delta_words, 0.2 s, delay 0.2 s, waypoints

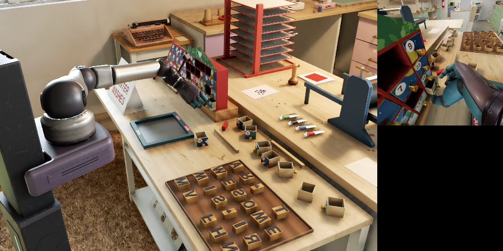R 54 703 1457, 59 76 27, 44 -2 -90, 34, tips 15 13 124, 15 80 125, 6 44 74, -10 41 65, -21 39 58. Base. Camera 788, -1 49 87, 100 3 0

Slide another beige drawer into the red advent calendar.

R left 4 near 2 tipaway 0 close 20t500514500i500485500m500500500r500500501l501499501 B500500500
